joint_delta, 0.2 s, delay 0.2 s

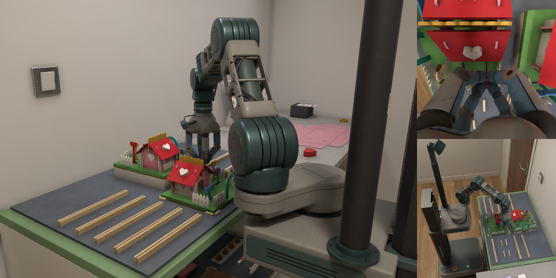R joints -64 103 31 90 -2 59 7, 470 -122 96, 1 1 -100, 70 -71 0, 4, tips 0 -11 157, 12 0 157, 0 12 156, -11 0 157. Torso joints 596. Base. Camera -152 761 470, 54 -80 -27, -83 -56 0

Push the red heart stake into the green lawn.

R501499502499500499499516t500490500i509500500m500510501r491500500 B500500500
